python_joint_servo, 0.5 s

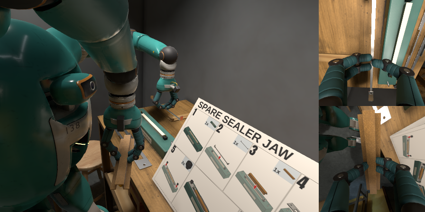R joints 120 46 -105 129 102 -58 88, 290 -60 147, 0 0 -100, 98 18 0, 13, tips 0 -15 145, 12 14 145, -12 14 145. L joints 54 85 -50 122 -92 84 -93, 360 328 107, 0 0 -100, -80 -60 0, 0, tips 0 8 129, 12 -8 130, -12 -7 130. Torso joints 487. Base. Camera 419 -460 486, -10 90 -42, 99 13 5
right.servo_j([2.101, 0.808, -1.827, 2.259, 1.782, -1.019, 1.540])
right.gripper.move(0.013)
right.move_thumb(0.000, -0.015, 0.145)
right.move_index(0.012, 0.014, 0.145)
right.move_middle(-0.012, 0.014, 0.145)
left.servo_j([0.943, 1.478, -0.875, 2.128, -1.605, 1.470, -1.617])
left.gripper.move(0.000)
left.move_thumb(0.000, 0.008, 0.129)
left.move_index(0.012, -0.008, 0.130)
left.move_middle(-0.012, -0.007, 0.130)
torso.move(0.487)
base.move(0.000, 0.000, 0.000)

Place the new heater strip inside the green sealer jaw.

right.servo_j([2.101, 0.810, -1.827, 2.261, 1.781, -1.018, 1.540])
right.gripper.move(0.000)
right.move_thumb(0.000, 0.020, 0.121)
right.move_index(0.012, -0.011, 0.133)
right.move_middle(-0.012, -0.011, 0.133)
left.servo_j([1.035, 1.315, -0.906, 2.046, -1.656, 1.552, -1.643])
left.move_thumb(0.000, 0.006, 0.128)
left.move_index(0.012, -0.005, 0.129)
left.move_middle(-0.012, -0.006, 0.129)
base.move(-0.003, 0.001, 0.090)
